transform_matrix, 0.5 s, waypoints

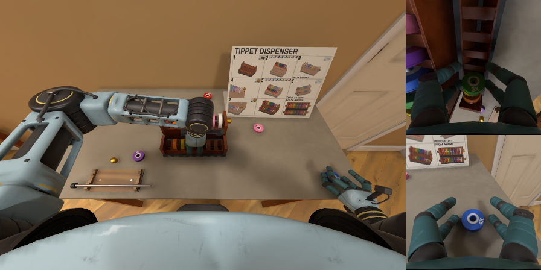R 261 -503 34, 91 -17 -38, -18 -98 0, 58, tips 19 -37 131, 19 37 131, -19 37 131, -19 -37 131. L 376 36 68, 18 14 -97, -98 -4 -19, 40, tips 19 28 131, 19 -28 131, -19 -28 131, -19 28 131. Base. Head 0 58. Camera 120 -2 540, 53 0 -85, 0 -100 0
right matrix: 0.372 -0.177 0.911 0.261 -0.064 -0.984 -0.165 -0.503 0.926 0.004 -0.378 0.034; gripper: 0.058; thumb: 0.019 -0.037 0.131; index: 0.019 0.037 0.131; middle: -0.019 0.037 0.131; ring: -0.019 -0.037 0.131
left matrix: 0.067 -0.982 0.179 0.376 -0.990 -0.043 0.136 0.036 -0.126 -0.186 -0.974 0.068; gripper: 0.040; thumb: 0.019 0.028 0.131; index: 0.019 -0.028 0.131; middle: -0.019 -0.028 0.131; ring: -0.019 0.028 0.131
base: 0.000 0.000 0.000
head: 0.001 1.014

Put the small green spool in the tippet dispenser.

right matrix: 0.372 -0.177 0.911 0.261 -0.062 -0.984 -0.166 -0.503 0.926 0.005 -0.377 0.034; index: 0.019 0.038 0.131
left matrix: 0.067 -0.982 0.179 0.376 -0.990 -0.043 0.136 0.036 -0.126 -0.186 -0.974 0.062; thumb: 0.019 0.028 0.132; middle: -0.019 -0.024 0.130; ring: -0.019 0.024 0.130
